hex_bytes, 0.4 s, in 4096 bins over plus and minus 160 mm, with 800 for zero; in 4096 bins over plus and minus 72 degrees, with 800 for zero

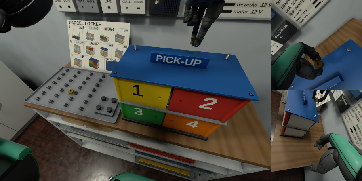R 486 146 186, 0 100 0, -70 0 71, 50, tips 15 14 124, 24 79 126, 6 79 125, -10 40 66, -21 39 60. L 175 150 333, -1 100 -1, -31 -1 -95, 21, tips 15 -28 124, 24 -64 125, 6 -65 126, -10 -42 56, -22 -42 51. Base. Head 15 40. Camera 478, -3 74 67, 100 4 0

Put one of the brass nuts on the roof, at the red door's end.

800800800800800800797800800800800800800800800800800800800800800800B727BC8458078027E2EF4800800800800800800800800800800800800800800800800800800800800
